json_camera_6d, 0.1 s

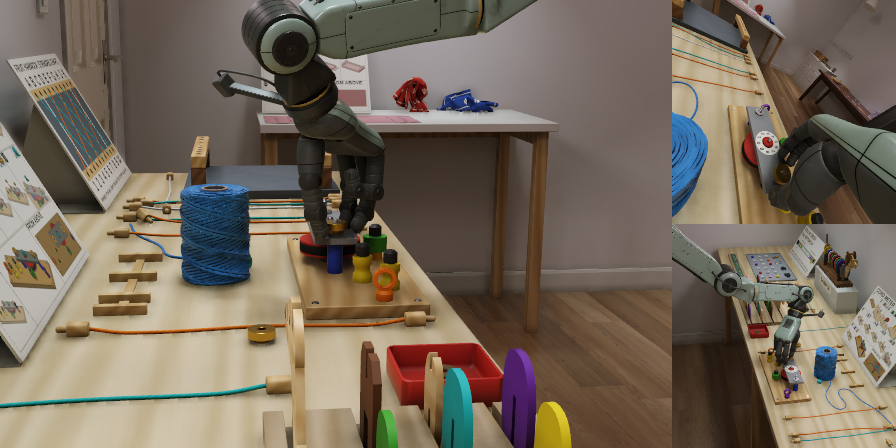R -1 -3 1128, 0 98 21, 62 -17 77, 43, tips 19 28 149, 30 91 150, 8 89 150, -13 48 79. Camera 318, 1 -98 -21
{"arm": {"position": [-0.001, -0.003, 1.128], "rotation": [-0.787, -0.134, 0.602, 0.617, -0.167, 0.769], "gripper": 0.043, "thumb": [0.019, 0.028, 0.149], "index": [0.030, 0.091, 0.150], "middle": [0.008, 0.089, 0.150], "ring": [-0.013, 0.048, 0.079]}}

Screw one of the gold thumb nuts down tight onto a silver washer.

{"arm": {"position": [-0.001, -0.002, 1.128], "rotation": [-0.913, -0.091, 0.398, 0.408, -0.195, 0.892], "gripper": 0.040, "thumb": [0.018, 0.029, 0.149], "index": [0.031, 0.087, 0.150], "middle": [0.008, 0.085, 0.150], "ring": [-0.013, 0.049, 0.080]}}
